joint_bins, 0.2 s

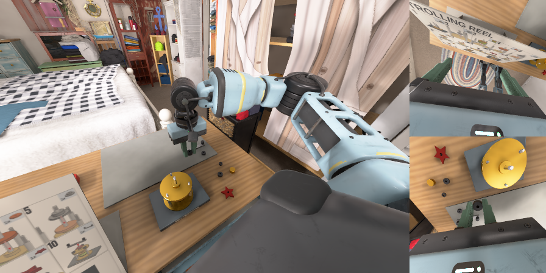R joints 126 47 -94 109 -83 91 -111, 482 -221 162, 1 0 -100, 14 99 1, 22. L joints 3 137 40 105 133 -85 40, 436 283 337, 0 0 -100, 0 -100 0, 110. Torso joints 411. Base. Head -38 39. Camera 179 -53 508, 61 -48 -63, -62 -79 0

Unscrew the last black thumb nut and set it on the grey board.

127 128 124 102 126 126 177 30 128 128 128 128 128 128 128 255 128 128 128 128 128 128
